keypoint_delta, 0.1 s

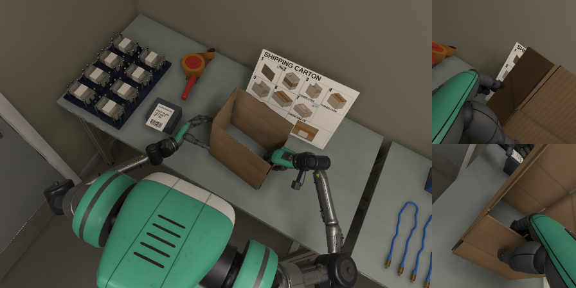R 316 1163 439, 0 100 0, -82 0 57, 7, tips 15 52 122, 21 73 125, 4 75 125, -12 76 121, -27 88 110. L 60 1126 563, 97 23 1, -3 16 -99, 96, tips 15 12 123, 21 -102 125, 4 -106 126, -12 -107 122, -28 -104 102. Base. Camera 2122, 7 91 42, 100 -8 0

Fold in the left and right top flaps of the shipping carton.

R500500500494499504506499496t501515493i500487497m500495499r500496499l500501500 L503480512483534493502518489t500499500i500496498m500500500r500501500l500500500 B500500500
